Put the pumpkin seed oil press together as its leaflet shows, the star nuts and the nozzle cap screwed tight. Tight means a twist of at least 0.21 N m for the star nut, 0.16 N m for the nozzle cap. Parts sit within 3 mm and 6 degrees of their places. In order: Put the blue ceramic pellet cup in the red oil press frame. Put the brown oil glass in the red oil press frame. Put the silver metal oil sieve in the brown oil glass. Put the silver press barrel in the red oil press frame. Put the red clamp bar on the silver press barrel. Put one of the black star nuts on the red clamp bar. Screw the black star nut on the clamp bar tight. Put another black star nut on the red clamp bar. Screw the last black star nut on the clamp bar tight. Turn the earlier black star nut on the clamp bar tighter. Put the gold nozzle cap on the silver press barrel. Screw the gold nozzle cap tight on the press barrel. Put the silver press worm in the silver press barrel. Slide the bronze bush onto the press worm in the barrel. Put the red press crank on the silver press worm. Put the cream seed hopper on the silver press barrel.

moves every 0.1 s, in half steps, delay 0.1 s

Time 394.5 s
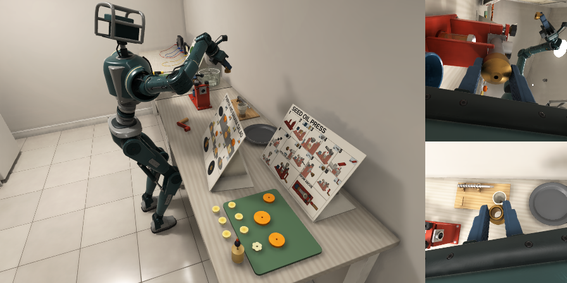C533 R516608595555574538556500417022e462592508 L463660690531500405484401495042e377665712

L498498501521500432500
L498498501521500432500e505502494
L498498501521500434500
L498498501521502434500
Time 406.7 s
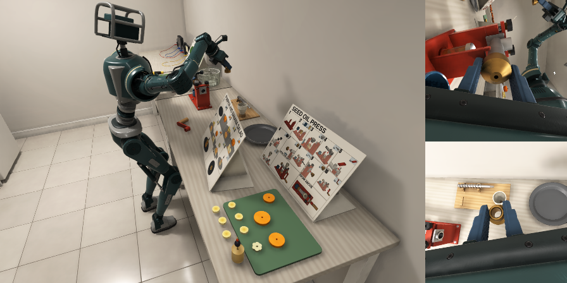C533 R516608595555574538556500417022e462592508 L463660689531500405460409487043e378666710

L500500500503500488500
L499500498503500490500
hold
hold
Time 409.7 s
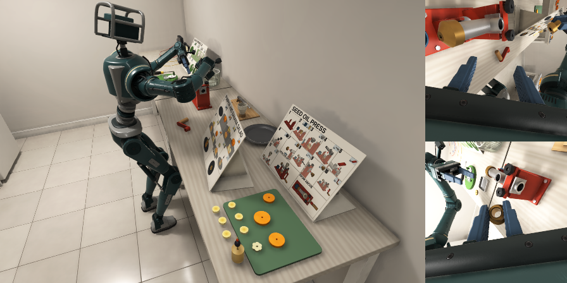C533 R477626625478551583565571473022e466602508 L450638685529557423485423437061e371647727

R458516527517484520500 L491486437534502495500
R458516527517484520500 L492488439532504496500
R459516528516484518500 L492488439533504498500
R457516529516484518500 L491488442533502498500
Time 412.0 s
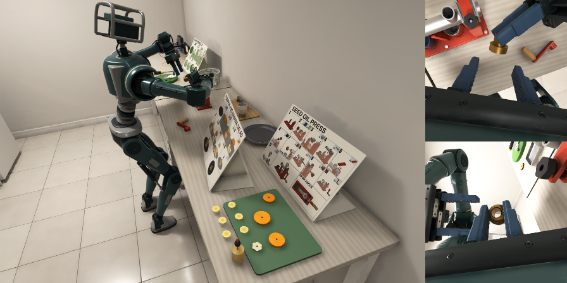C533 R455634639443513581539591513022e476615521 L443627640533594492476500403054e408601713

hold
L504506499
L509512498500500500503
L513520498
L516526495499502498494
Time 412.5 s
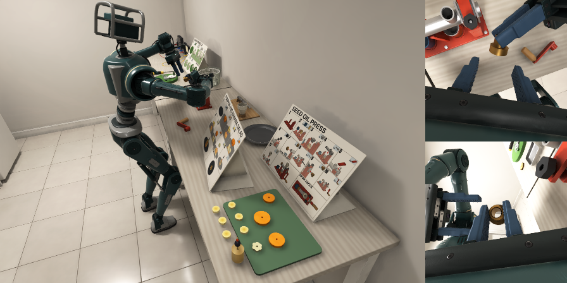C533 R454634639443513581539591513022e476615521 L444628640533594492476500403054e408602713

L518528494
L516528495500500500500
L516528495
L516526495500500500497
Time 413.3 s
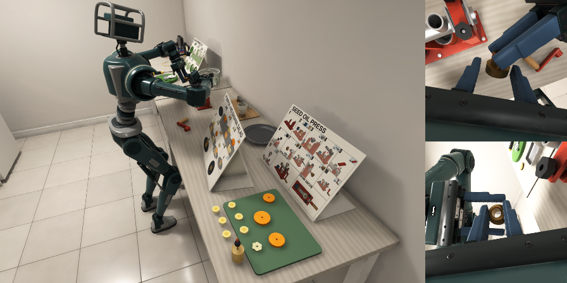C533 R455634639443513581539591513022e476615521 L451639638533594492476500403048e410609711

hold
L501500502500500500492
hold
L500500500500500500492
L500500500500500500492
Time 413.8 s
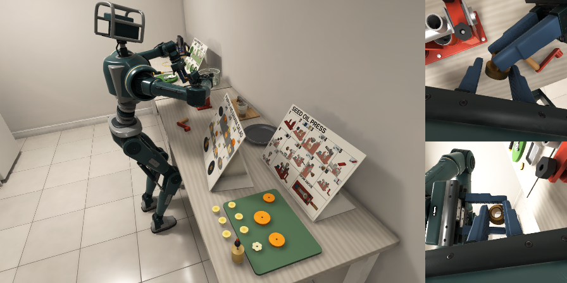C533 R455634639443513581539591513022e476615521 L451640638533594492476500403043e410609711

hold
L500500500500500500492
R500500500500498500500
L500500500500500500492
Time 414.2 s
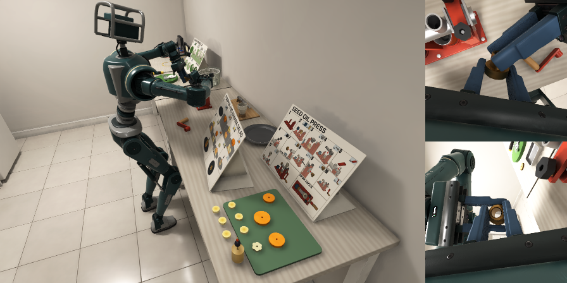C533 R455634639443513581539591513022e476615521 L451640638533594491475500403034e410609711

hold
hold
R499500498500500500520
hold
hold
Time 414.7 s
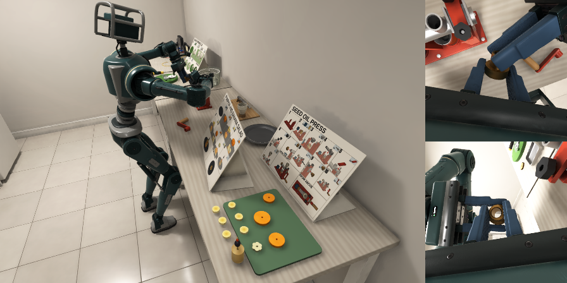C533 R455634639442513581539591513022e476615522 L451640638533594492476500403033e410609711

hold
hold
hold
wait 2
R514494489
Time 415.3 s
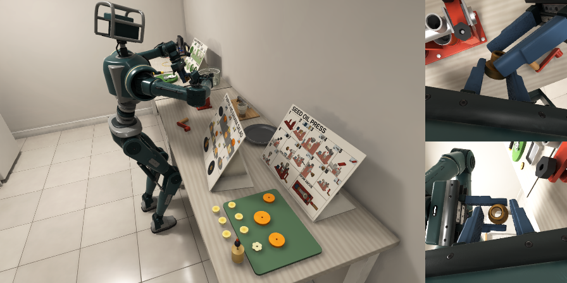C533 R455634639442513581539591513042e476615521 L451640638533594491475500403033e410609711

R530490477
R541490472498500494500
R548494474494498489500
R544502485491496482500 L497500500500496500500
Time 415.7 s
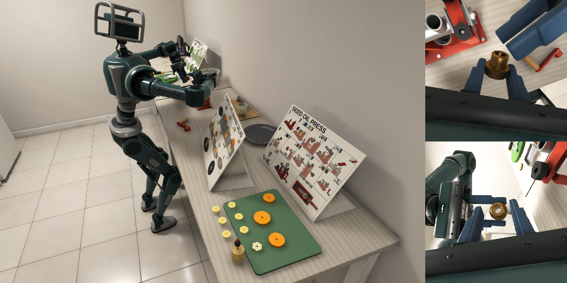C533 R460632635443514581540591513042e475614519 L451640638533594491475500403033e410609711

R535510494489494476500 L494502499500490500500
R530512500487492472500 L492502499498484501500
R530512503486492471500 L490502500500480503500
R528512504486492471500 L487504500500480503500
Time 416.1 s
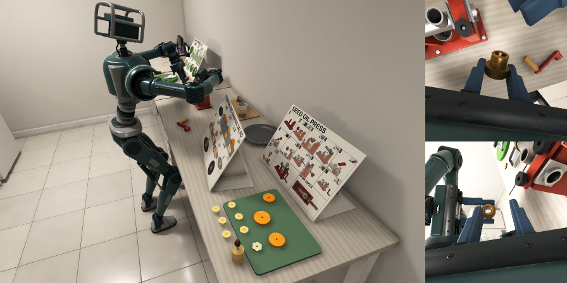C533 R469634633443530576555583508042e476610520 L450640638533594493483499402033e410609711

R530512503486494471500 L489504498500480503500
R531514505487494470500e510470523 L489504498500480503500
R532514503487492470500 L489504498500478503500
R531512505486492471500 L488504497498478501500e502488493
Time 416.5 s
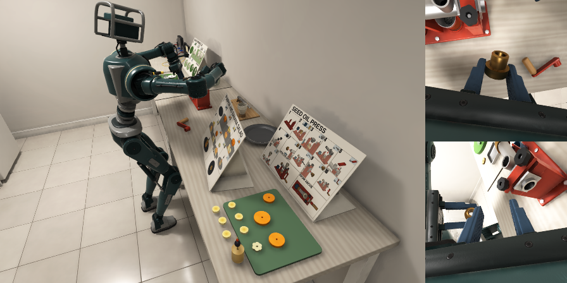C533 R475636633448548570570571503042e478604526 L448641638532595498496499400033e412608709

R531514505486494471500e506476525 L488502497498480501500e499476496
R531510502487494470500 L489502498500480503500e498468497
R531508502487494470500 L487502500500480503500
R531514502486494471500 L487504500500480503500
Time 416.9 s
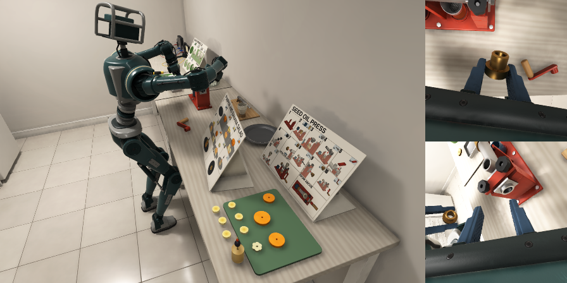C533 R483639634459568560586551501042e480599531 L445642637530595503515498401033e412603708

R534510502486492471500 L489502498497478502500
R535510504486492471500 L489506498498478501500
R535510504487494470500e502470526 L488506497500480503500e502478493
R534510502487494470500 L488504497500480503500e498462494
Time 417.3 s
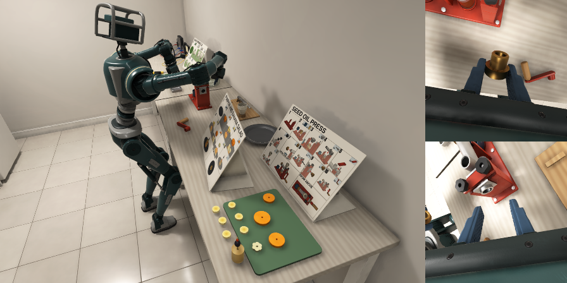C533 R490642635472582550595531502042e481594537 L442643637528596507531498405033e413602706

R534510499487492470500 L488504497500480503500
R536510501486492471500 L488504497500480503500
R535512504486494471503 L489504496498478504500
R539520509487494470500 L490504497498478501500
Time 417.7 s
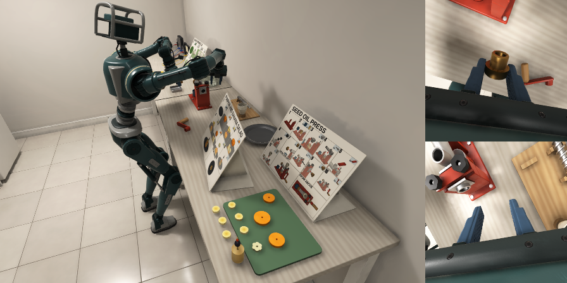C533 R498644635490591540599508506042e481589542 L440644636524596511546498411033e413597704

R545532514489494471497 L489502498498480501500
R554546522487494472500 L488502497500480503500
R559554529487494472495 L489504498500480503500
R563554531489494471500 L489504498500478503500e498476494
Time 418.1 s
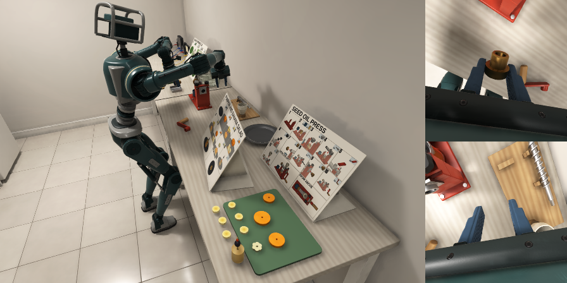C533 R508651638509595531599487511040e482588551 L437645635521597513560498420033e415597703

R563554531489494471500 L489502498500480503500e494462492
R563556528487494472500 L488502497498480501500
R562556526488494474500 L486504495497478502500
R563556528490494473500 L488504497500478503500
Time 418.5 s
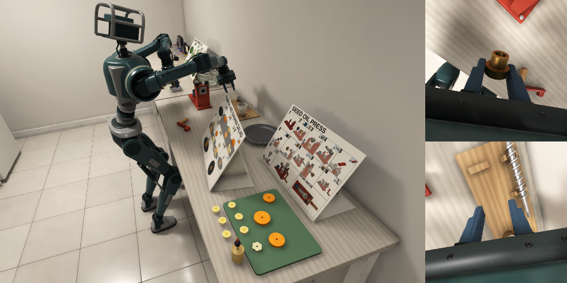C533 R521662644526594523594470517039e484591565 L435646635517597516570499429033e414592701

R560552527490494473497 L488502497500480503500
R547542523490494477507 L489500498498484501500
R534530515492496483500 L492500499498490501500
R519516508 L496500498500494500500
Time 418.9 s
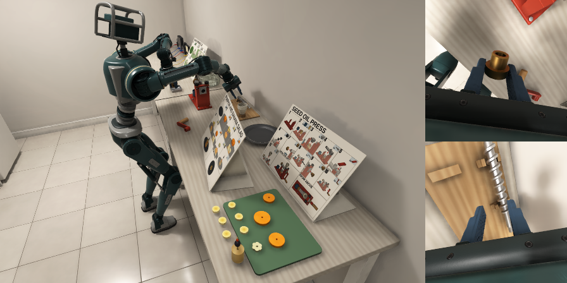C533 R535675650544588516584453526036e484598578 L432646634513598517582499442033e415591700

R504506502500500497500 L499500498
R500500500 L500500500
R500498500
hold
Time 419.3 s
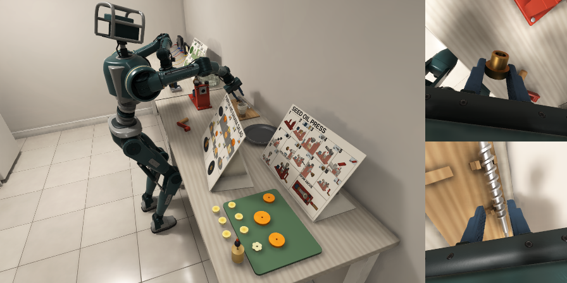C533 R537677651548587515582450527036e483600580 L432647634512598517583500445033e415591699

hold
R504506499500500503503
R510514500498500507497
R515524504496500508500
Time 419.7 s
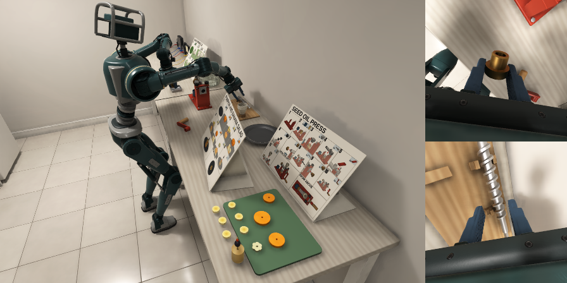C533 R538677651547587515583451527039e483601580 L432647634512598517583499444033e415591700

R518530507497498510495
R519532506499498508500
R517532502498500504500
R512528503
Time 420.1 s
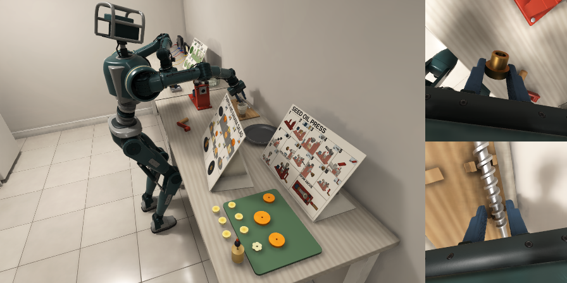C533 R542684652540591514586457529031e483608585 L432647634512598517583500444033e415591700

R508520504
R504510499
hold
R500500500
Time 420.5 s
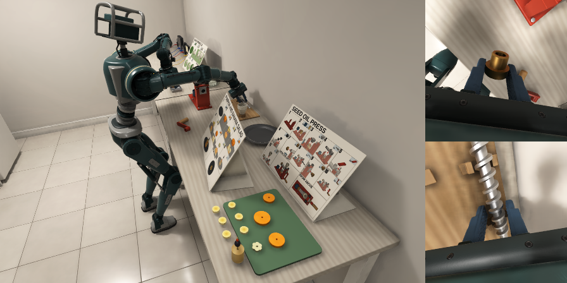C533 R543688653540591513586458529031e482613587 L432647634512598517583500444033e415591700

hold
R500500500500500500469
hold
hold
hold
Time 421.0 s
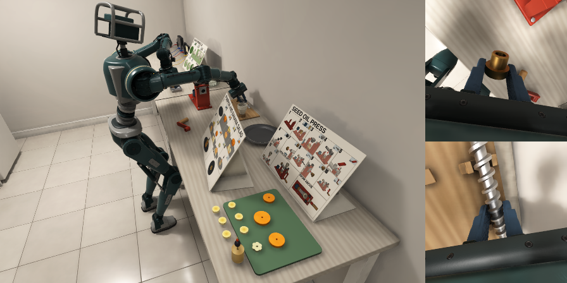C533 R544688653540591513586458529022e482612587 L432647634512598517583500444033e415591700

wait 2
R498494501
R497488500
R496476498
R496470498
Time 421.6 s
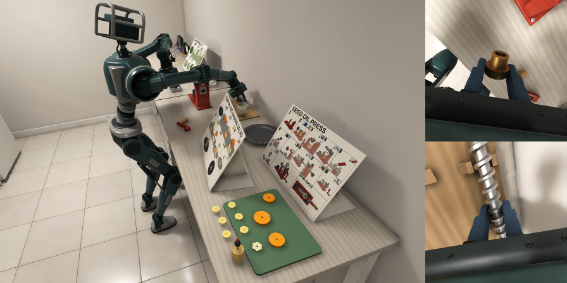C533 R543687653540591513586458529022e482612587 L432647634512598517583500444033e415591700

R496472498
R497480500
R500486500
hold
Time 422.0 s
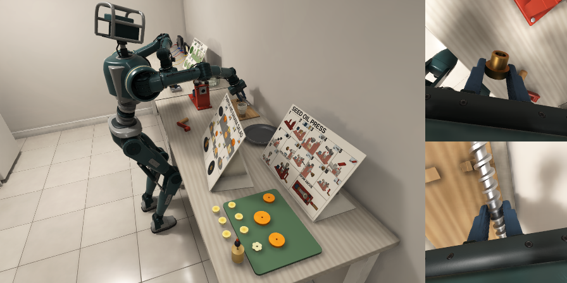C533 R542682652540591513586458529022e483608585 L432647634512598517583500444033e415591700

hold
hold
R493486498500500503500
R485472494499500506500
R482454489499500506500
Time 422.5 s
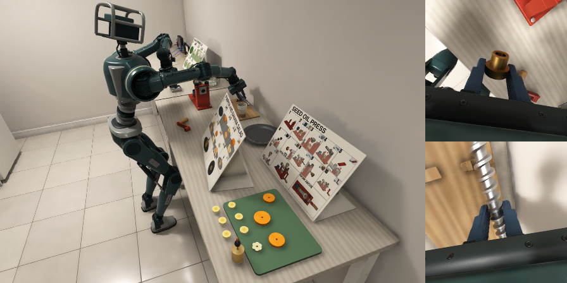C533 R542681652539591513586459529022e483607585 L432647634512598517583500444033e415591700

R479444486499500508500
R476444485497500510500
R472450483496502511500
R467458479496502511500
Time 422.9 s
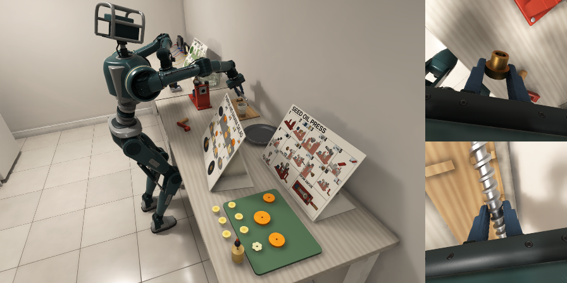C533 R537670649534593511589464530022e483600580 L432647634512598517583500444033e415591700

R462464476498500511500
R457474469498500511500
R455484463496500511500
R453490463496500511500
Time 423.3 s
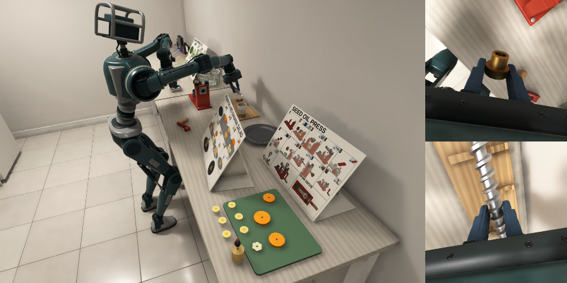C533 R530663645527596509591471530022e484594573 L432647634512598517583500444033e415591700

R450490463497500512500e499478461
R447492462497500512500
R447492462496500511500
R447496465496500511500
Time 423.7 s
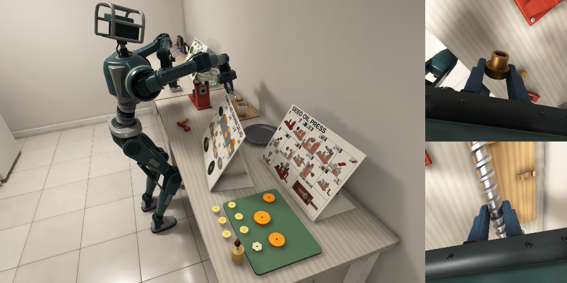C533 R518661635518598506593481531022e483590564 L432647634512598517583499444033e415591700

R445498469496500511500
R443498473497500510500
R442500476497500510500
R440502477497500510500
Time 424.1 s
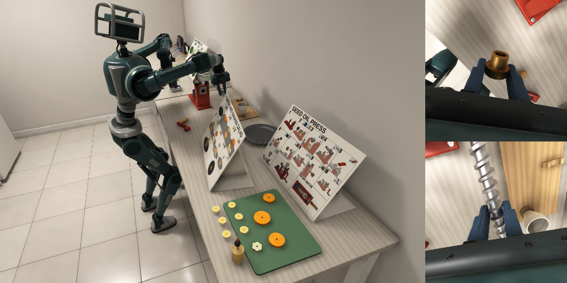C533 R506660628511599503594489531022e483588556 L432647634512598517583500444033e415591700

R440502480497500510500e495490484
R438504481496502508500
R441504481498502507500
R452504483498500507500
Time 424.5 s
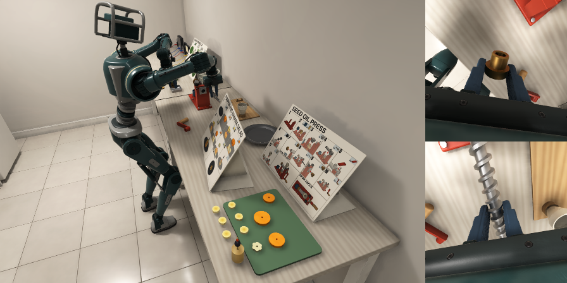C533 R492661624504600501595496531022e482586552 L432647634512598517583500444033e415591700

R466502488
R481500494500500503500
hold
hold
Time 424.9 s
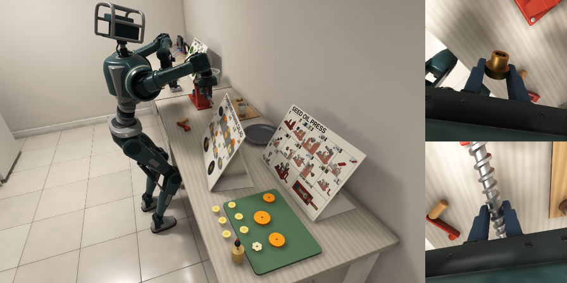C533 R485662621501600499595499531022e481586550 L432647634512598517583500444033e415591700

hold
R498500504
R498502507
R497502512
